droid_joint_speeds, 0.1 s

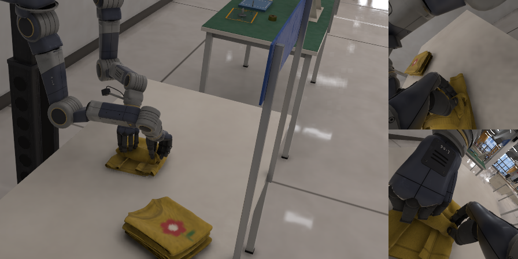R joints 6 26 -11 72 42 -95 -86, 465 -90 44, 0 0 -100, -7 100 0, 1, tips 17 41 123, 22 57 126, 4 56 126, -13 50 122, -28 52 109. L joints -36 9 -4 92 20 -69 -32, 348 -104 44, 0 0 -100, -33 95 1, 0, tips 14 -42 122, 17 -57 125, 4 -56 125, -13 -51 122, -28 -53 109. Torso joints 655. Base. Camera 1102 -1484 1051, -29 82 -50, 91 39 11

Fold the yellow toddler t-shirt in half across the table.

[0.01, 0.01, 0.00, -0.01, 0.00, -0.01, -0.01, 0.95, -0.020, -0.250, 0.070, 0.010, 0.190, 0.040, 0.000, 0.150, 0.020, 0.000, 0.140, 0.000, -0.010, 0.110, 0.000, -0.03, 0.03, -0.02, -0.04, -0.02, 0.02, 0.04, 0.94, -0.017, 0.240, 0.071, 0.007, -0.211, 0.051, -0.001, -0.130, 0.021, -0.010, -0.130, 0.000, -0.010, -0.110, 0.000, 0.000, 0.000, 0.000, 0.00]
